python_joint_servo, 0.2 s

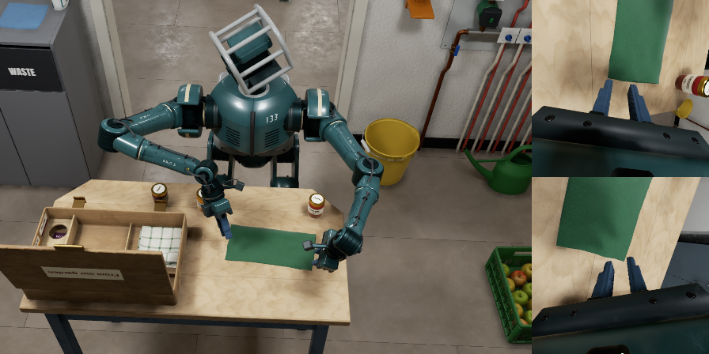R joints 116 40 -108 121 80 -57 -36, 462 -68 67, 45 30 -84, 72 44 54, 22. L joints 95 28 -85 48 114 -110 -72, 545 208 77, -34 -29 -89, -94 20 29, 26. Torso joints 254. Base. Camera 1552 27 1586, -66 1 -75, -2 100 3
right.servo_j([2.018, 0.693, -1.885, 2.104, 1.405, -0.997, -0.627])
right.gripper.move(0.022)
left.servo_j([1.666, 0.484, -1.488, 0.845, 1.984, -1.927, -1.250])
left.gripper.move(0.026)
torso.move(0.254)
base.move(0.000, 0.000, 0.000)

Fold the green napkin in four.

right.servo_j([2.035, 0.653, -1.873, 2.090, 1.417, -1.066, -0.468])
left.servo_j([1.676, 0.519, -1.477, 0.897, 1.986, -1.911, -1.208])
